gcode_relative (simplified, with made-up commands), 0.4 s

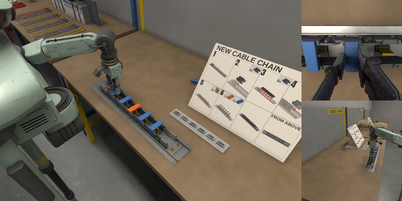R 516 149 72, 0 1 -100, 0 100 1, 21. Base. Camera 185 -506 643, 47 57 -67, 75 -66 -4

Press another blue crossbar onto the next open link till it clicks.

G91 G1 X0.5 Y0.1 Z-6.9 A-0.1 B-0.1 C0.0 S0.0
